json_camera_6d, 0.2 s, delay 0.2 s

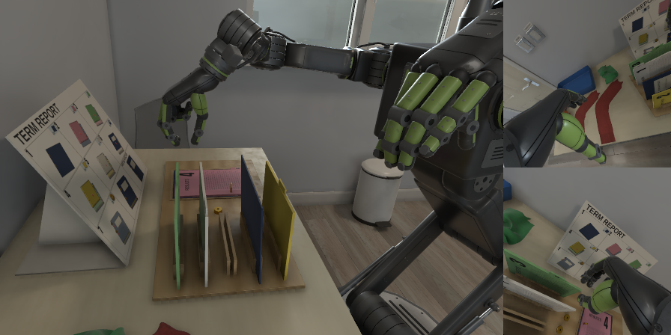R -130 -58 688, -3 91 41, -99 1 -11, 20, tips 15 30 125, 24 64 125, 6 65 125, -10 40 66, -22 39 60. L 189 -25 372, -6 90 43, 92 -12 38, 96, tips 15 12 123, 21 -106 124, 4 -106 125, -13 -107 122, -28 -104 102. Base. Camera 466, 6 -90 -43
{"right": {"position": [-0.130, -0.058, 0.688], "rotation": [0.108, 0.415, -0.903, -0.994, 0.014, -0.112], "gripper": 0.020, "thumb": [0.015, 0.030, 0.125], "index": [0.024, 0.064, 0.125], "middle": [0.006, 0.065, 0.125], "ring": [-0.010, 0.040, 0.066], "little": [-0.022, 0.039, 0.060]}, "left": {"position": [0.189, -0.025, 0.372], "rotation": [-0.392, -0.414, 0.821, 0.918, -0.118, 0.378], "gripper": 0.096, "thumb": [0.015, 0.012, 0.123], "index": [0.021, -0.106, 0.124], "middle": [0.004, -0.106, 0.125], "ring": [-0.013, -0.107, 0.122], "little": [-0.028, -0.104, 0.102]}, "base": [0.000, 0.000, 0.000]}

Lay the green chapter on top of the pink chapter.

{"right": {"position": [-0.131, -0.018, 0.620], "rotation": [0.173, 0.429, -0.887, -0.983, 0.013, -0.185], "gripper": 0.020, "thumb": [0.015, 0.029, 0.125], "index": [0.024, 0.065, 0.125], "middle": [0.006, 0.065, 0.125], "ring": [-0.010, 0.040, 0.066], "little": [-0.021, 0.039, 0.059]}, "left": {"position": [0.189, -0.024, 0.372], "rotation": [-0.392, -0.415, 0.821, 0.918, -0.117, 0.379], "gripper": 0.096, "thumb": [0.015, 0.012, 0.123], "index": [0.021, -0.106, 0.124], "middle": [0.004, -0.106, 0.125], "ring": [-0.013, -0.107, 0.122], "little": [-0.028, -0.104, 0.102]}, "base": [0.000, 0.000, 0.000]}
